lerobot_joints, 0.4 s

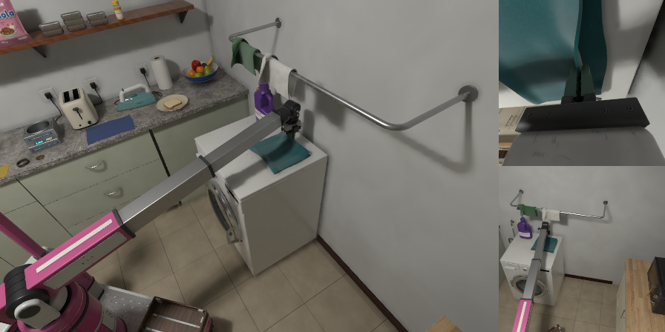R joints -52 98 395 402 0 -99 -83, 750 1047 917, -1 -1 -100, 70 71 -2, 4. Camera 915 -167 1860, -24 69 -68, 96 25 -9
{"j1.pos": -52.2, "j2.pos": 97.9, "j3.pos": 395.3, "j4.pos": 402.5, "j5.pos": 0.2, "j6.pos": -98.7, "j7.pos": -83.0, "grip.pos": 4}

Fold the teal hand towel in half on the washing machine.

{"j1.pos": -52.2, "j2.pos": 97.4, "j3.pos": 394.1, "j4.pos": 401.3, "j5.pos": -0.3, "j6.pos": -95.3, "j7.pos": -83.1, "grip.pos": 6}
